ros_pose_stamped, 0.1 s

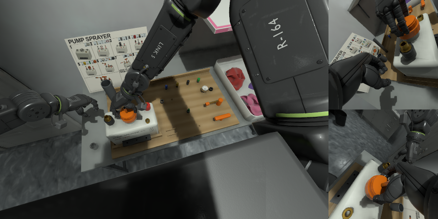R 388 64 215, -2 -8 -100, 14 99 -8, 52, tips 11 6 104, 20 69 106, 5 71 105, -8 34 53, -17 33 48. L 444 208 191, 0 0 -100, -65 76 0, 21, tips 12 -23 105, 20 -56 105, 5 -56 105, -8 -34 55, -18 -33 50. Base. Head -15 61. Camera 117 -16 682, 46 -13 -88, -26 -97 0
right_pose: {position: {x: 0.3877, y: 0.0640, z: 0.2149}, orientation: {x: -0.070, y: -0.997, z: 0.041, w: 0.009}}
right_gripper: {position: 0.0517}
right_thumb: {thumb_x: 0.0108, thumb_y: 0.0059, thumb_z: 0.1044}
right_index: {index_x: 0.0202, index_y: 0.0692, index_z: 0.1055}
right_middle: {middle_x: 0.0051, middle_y: 0.0711, middle_z: 0.1050}
right_ring: {ring_x: -0.0081, ring_y: 0.0341, ring_z: 0.0527}
right_little: {little_x: -0.0175, little_y: 0.0330, little_z: 0.0477}
left_pose: {position: {x: 0.4437, y: 0.2080, z: 0.1905}, orientation: {x: 0.344, y: -0.939, z: 0.000, w: 0.001}}
left_gripper: {position: 0.0206}
left_thumb: {thumb_x: 0.0125, thumb_y: -0.0227, thumb_z: 0.1048}
left_index: {index_x: 0.0198, index_y: -0.0560, index_z: 0.1052}
left_middle: {middle_x: 0.0052, middle_y: -0.0559, middle_z: 0.1053}
left_ring: {ring_x: -0.0083, ring_y: -0.0338, ring_z: 0.0554}
left_little: {little_x: -0.0179, little_y: -0.0329, little_z: 0.0499}
base: {forward: 0.0000, left: 0.0000, turn_left: 0.000}
head: {pan: -0.264, tilt: 1.068}

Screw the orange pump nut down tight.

right_pose: {position: {x: 0.3901, y: 0.0630, z: 0.2144}, orientation: {x: -0.181, y: -0.982, z: 0.044, w: 0.010}}
right_gripper: {position: 0.0369}
right_thumb: {thumb_x: 0.0141, thumb_y: 0.0247, thumb_z: 0.1028}
right_index: {index_x: 0.0194, index_y: 0.0619, index_z: 0.1052}
right_middle: {middle_x: 0.0049, middle_y: 0.0625, middle_z: 0.1038}
right_ring: {ring_x: -0.0081, ring_y: 0.0341, ring_z: 0.0510}
right_little: {little_x: -0.0170, little_y: 0.0339, little_z: 0.0464}
left_pose: {position: {x: 0.4433, y: 0.2092, z: 0.1907}, orientation: {x: 0.344, y: -0.939, z: 0.000, w: 0.000}}
left_gripper: {position: 0.0210}
left_thumb: {thumb_x: 0.0125, thumb_y: -0.0226, thumb_z: 0.1048}
left_index: {index_x: 0.0198, index_y: -0.0558, index_z: 0.1051}
left_middle: {middle_x: 0.0051, middle_y: -0.0563, middle_z: 0.1053}
left_ring: {ring_x: -0.0083, ring_y: -0.0338, ring_z: 0.0556}
left_little: {little_x: -0.0177, little_y: -0.0329, little_z: 0.0499}
base: {forward: -0.0001, left: 0.0000, turn_left: 0.000}
